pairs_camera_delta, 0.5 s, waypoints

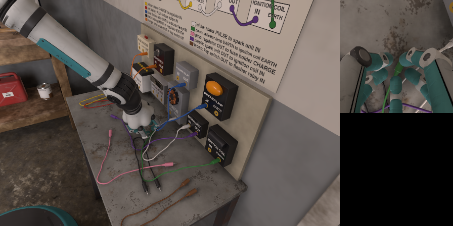R -83 52 786, 20 47 86, 67 57 -47, 25, tips 0 -21 146, 19 -6 146, 12 17 146, -12 16 146, -20 -6 146. Base. Camera 553, 5 -80 -59

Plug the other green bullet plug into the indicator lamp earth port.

position x=+11 y=+7 z=-2 rotation rx=-2.0 ry=-2.4 rz=-0.2 grip=+1 thumb thumb_x=+0 thumb_y=+0 thumb_z=+0 index index_x=+0 index_y=+0 index_z=+0 middle middle_x=+0 middle_y=+0 middle_z=+0 ring ring_x=+0 ring_y=+0 ring_z=+0 little little_x=+0 little_y=+0 little_z=+0 | base forward=+0 left=+0 turn_left=+0.0
